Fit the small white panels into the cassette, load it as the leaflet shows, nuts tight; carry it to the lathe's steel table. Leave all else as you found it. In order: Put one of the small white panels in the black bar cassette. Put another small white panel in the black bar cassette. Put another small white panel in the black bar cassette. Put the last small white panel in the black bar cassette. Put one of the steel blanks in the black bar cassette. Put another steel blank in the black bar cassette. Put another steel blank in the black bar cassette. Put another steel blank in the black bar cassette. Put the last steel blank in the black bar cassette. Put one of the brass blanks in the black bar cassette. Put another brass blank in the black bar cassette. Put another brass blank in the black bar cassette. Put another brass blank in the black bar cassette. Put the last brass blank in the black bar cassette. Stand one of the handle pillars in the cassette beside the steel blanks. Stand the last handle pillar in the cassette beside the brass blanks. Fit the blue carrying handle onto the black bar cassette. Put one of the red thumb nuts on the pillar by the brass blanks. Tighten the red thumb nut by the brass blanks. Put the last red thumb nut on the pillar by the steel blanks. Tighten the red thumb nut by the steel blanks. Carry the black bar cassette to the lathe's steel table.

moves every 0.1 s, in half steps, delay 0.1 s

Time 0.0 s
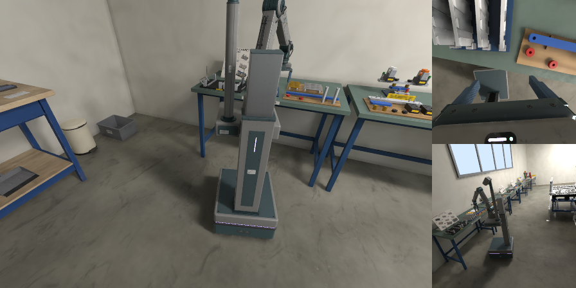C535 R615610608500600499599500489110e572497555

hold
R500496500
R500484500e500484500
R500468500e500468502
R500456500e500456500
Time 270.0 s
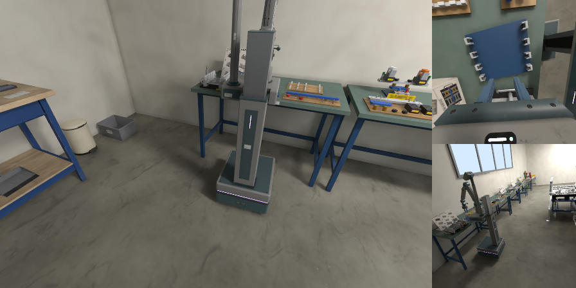C535 R598598658498600501461500408042e582467610

R626498443
R622500439
R620504435
R617504433e553508486
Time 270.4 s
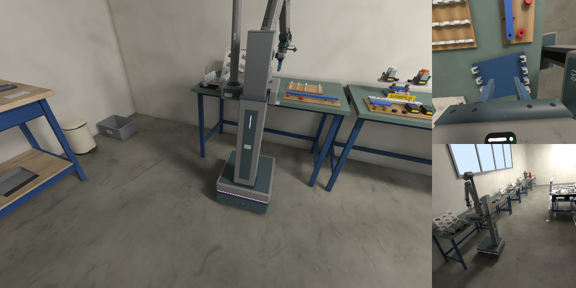C535 R624598645498600501461500408042e590467607

R615504431
R610508436
R600516440
R579528454
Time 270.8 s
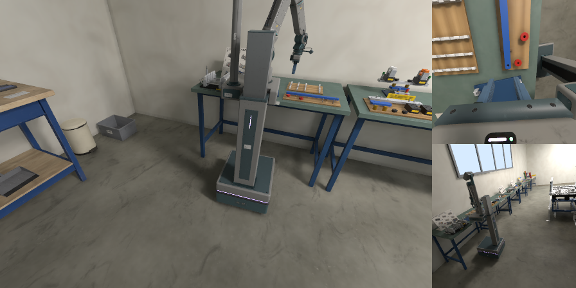C535 R647600631498600501461500408042e602470604

R556542466
R532554478
R517560489
R508566493
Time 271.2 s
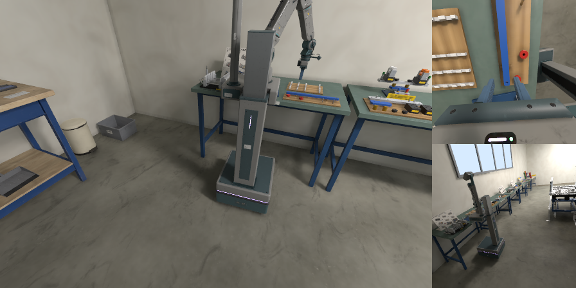C535 R658609625498600501461500408042e614475605

R502568498
R498564500
R496556502
R496538500
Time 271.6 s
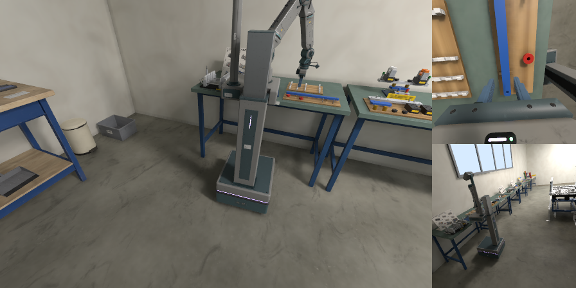C535 R658623624499600500461500408042e625483610

R500518500
hold
hold
hold
R521500490
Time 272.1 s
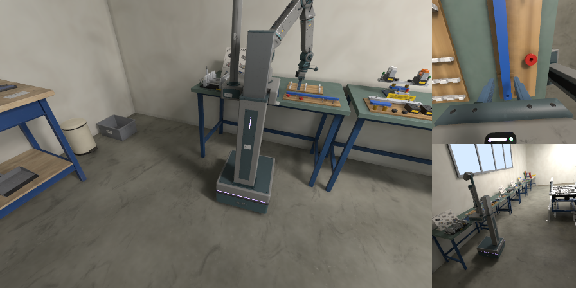C535 R658627624499600501461500408042e628486612

R545500481
R560502473
R566504471
R568506471
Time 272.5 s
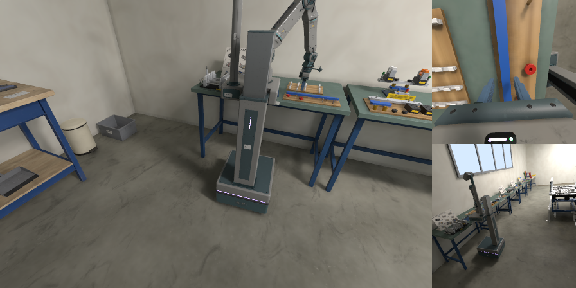C535 R666627621499600501461500408042e632488609

R566508473
R555512478
R541516483
R521522490
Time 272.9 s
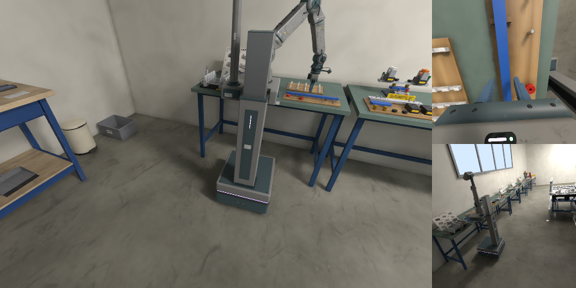C535 R679629615499600501461500408042e639493605

R510528495
R502528498
R500524498
R500518500
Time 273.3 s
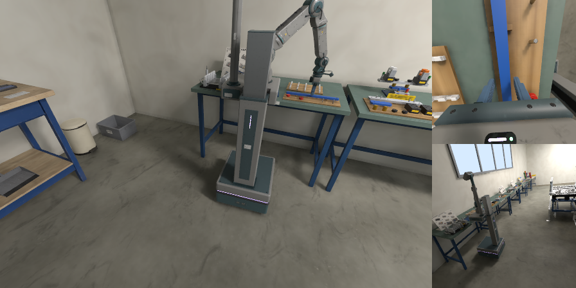C535 R682634614499600500461500408042e643497604

R498516500
R498514502
R500512502
hold
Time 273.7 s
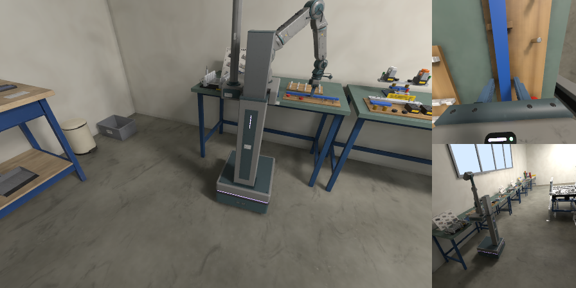C535 R682638614499600500461500408042e645500605

R500502500
hold
hold
R500500500500500500460
R500500500500500500460
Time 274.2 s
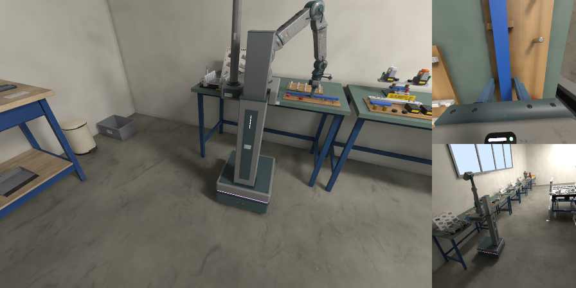C535 R682639614499600501461500408042e645500605

R500500500500500500477
hold
hold
hold
R502474498
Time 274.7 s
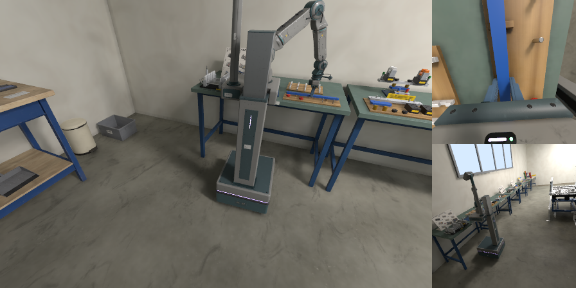C535 R682639614499600501461500408024e645500605

R502446498e473462486
R502416500e455444481
R500400500
R500394500
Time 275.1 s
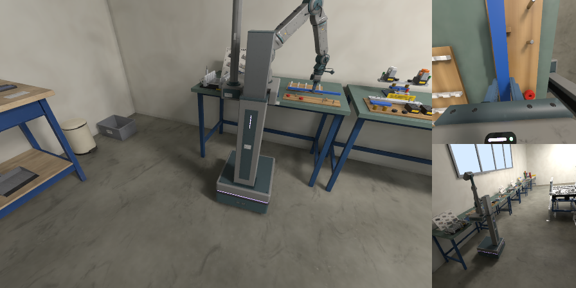C535 R683626613499600501460500408024e640494603

R498398502
R486402507
R469406514500496500500
R440424527500472500500
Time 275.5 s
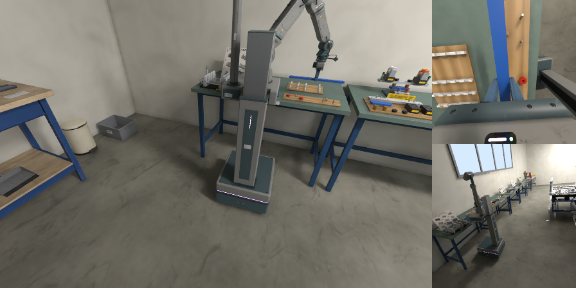C535 R681605614499600501461500408024e627482600

R415448538500448500500
R400472552500436500500
R390488562500434500500
R385496571498434502500
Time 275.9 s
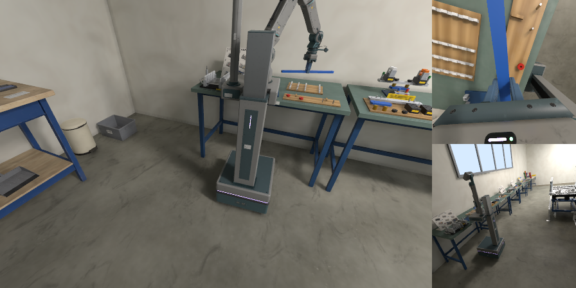C535 R662596623500600500497500400024e611472598

R381496573498436502500
R383496567500436502500
R384494557502436500500
R383496551500436500500
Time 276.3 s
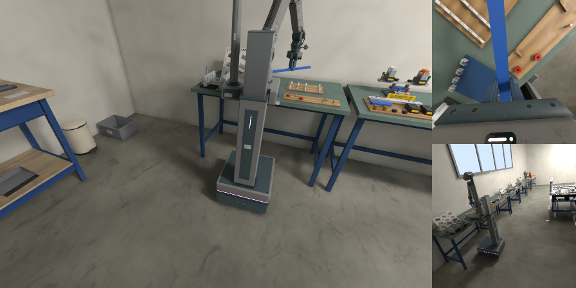C535 R638595637499600499544500410024e600468600

R381498551500434502500
R380500557500434502500
R380498561500436502500
R382498559500436500500e485500519
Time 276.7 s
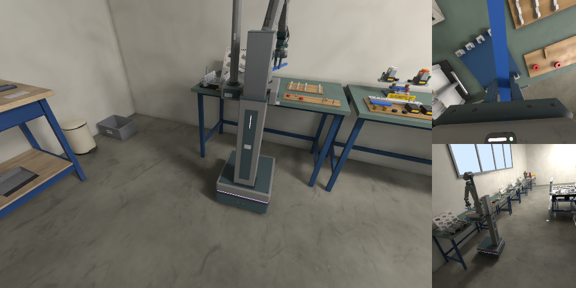C535 R613595648500600499581500441024e591466601

R382498557500436502500e490502523
R382496553500436502500
R377494551500436502500
R375496551500436502500
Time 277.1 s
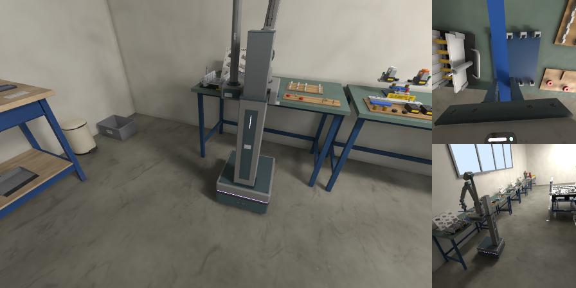C535 R589595659500600498599499485024e587467605

R373500549502436502500
R375504547502436500500
R377504545500434500500
R377502543500434502500
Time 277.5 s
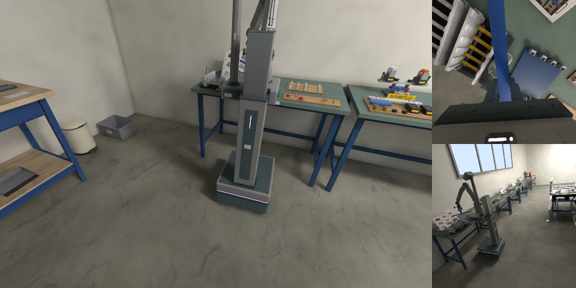C535 R563595670501600499595499533024e584469615

R375502541500436502500
R373502541500438500500e477538574
R373502541500438500500
R383500539502440502500
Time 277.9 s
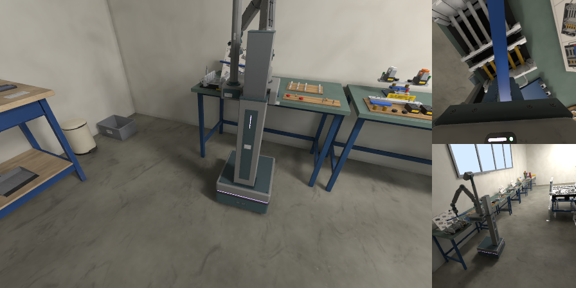C535 R537596679502600498569500573024e580476630

R398500534502448502500
R430512523500464502500
R463524515500482502500
R488518507
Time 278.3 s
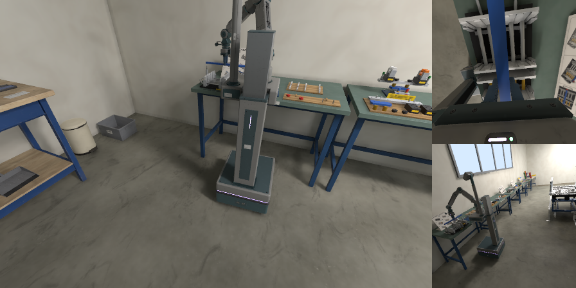C535 R519598686501600499541500591024e573485643

hold
R500496500500500500500
hold
hold
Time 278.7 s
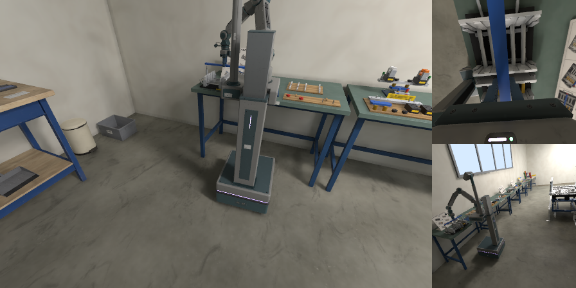C535 R518600686501600499540500592024e572487645

hold
hold
R502500500
R502506500
R502510500502498500500
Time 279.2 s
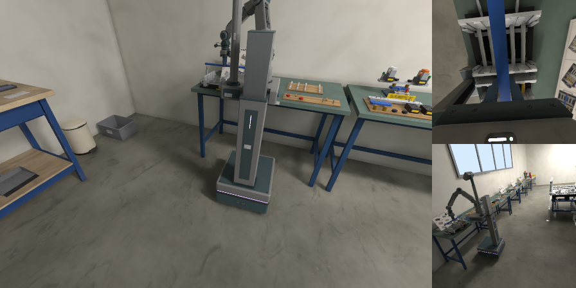C535 R518600687501600499540500592024e572487645

R502510502
R504508500
R504510500500500502500
R500510500
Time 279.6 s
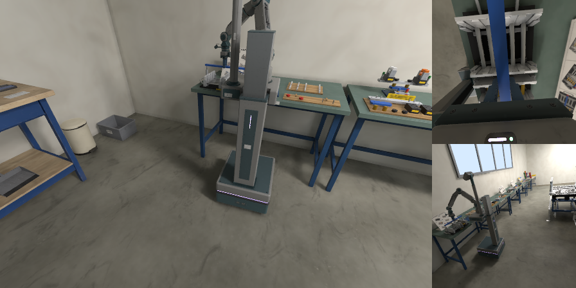C535 R519603687501600500539499592024e572488646

R500512500
R500512500
R502510498
R502510498
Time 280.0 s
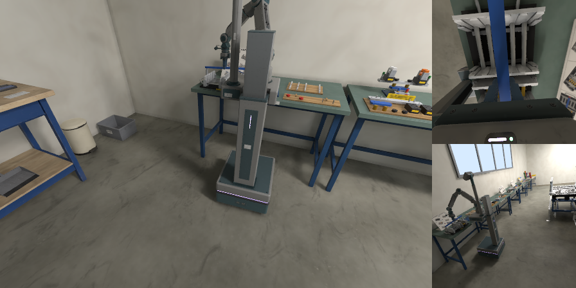C535 R518605687501600500539499592023e571489647

R500498500500500500500
hold
hold
R502498498
hold
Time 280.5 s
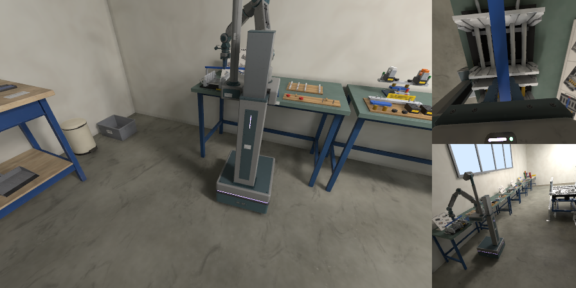C535 R518605687501600500539499592024e571489647

hold
R502490498
R502482498
R502478500
R502482500
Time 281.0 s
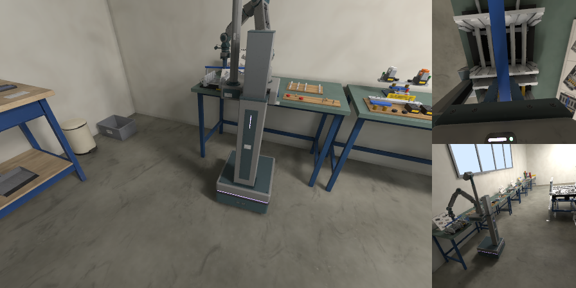C535 R518604687501600500539499592024e571488646

R502486500500502502500
R502490498
R502494498500500504500
R502500500502500504500
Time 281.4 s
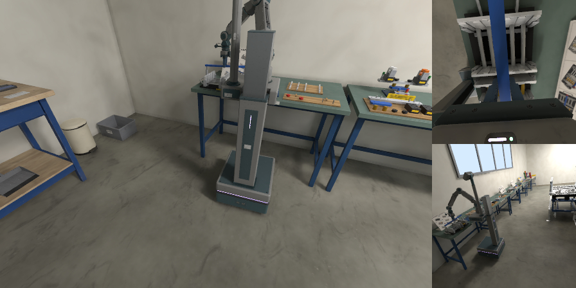C535 R518601687500600500539500592024e572487645

R504502502502500506500
R504500502502502506500
hold
hold
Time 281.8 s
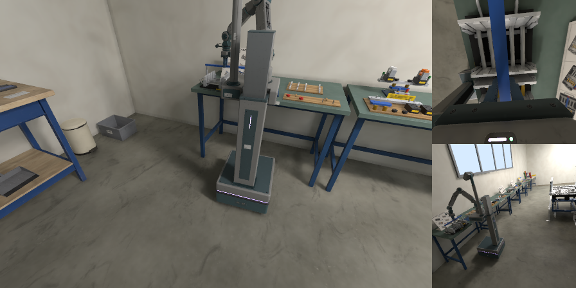C535 R519602687496600502540500592024e574486645

hold
hold
hold
R498500498
R498504496
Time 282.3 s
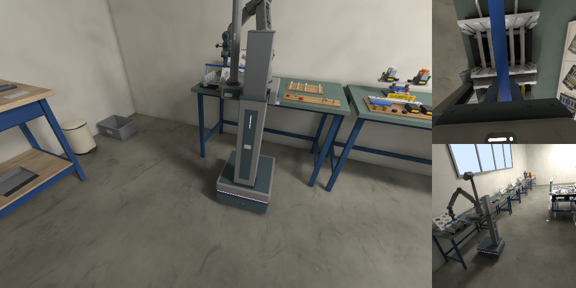C535 R519602687496600502540500592024e574486645

R498508496
R500508498
R500508500500500500500
R500508500
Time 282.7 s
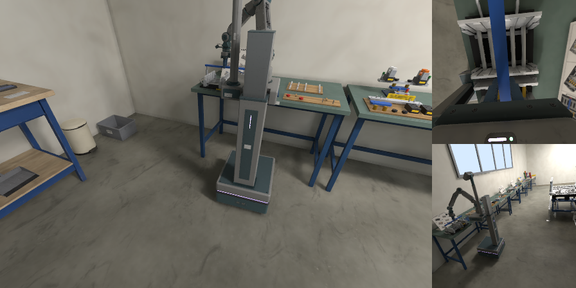C535 R518603686496600502540500592024e574487645

R500506498
R500506498
R500508500
R500510500
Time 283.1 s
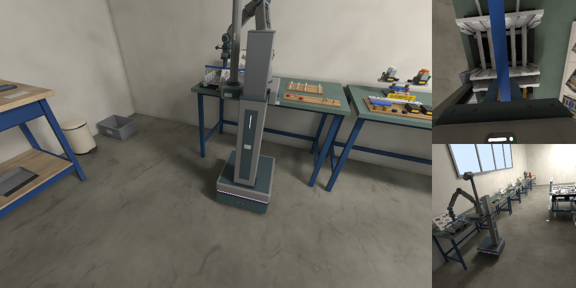C535 R518605686496600502540500592024e573488646

R500510500
R500508500
R502508500
R500508500
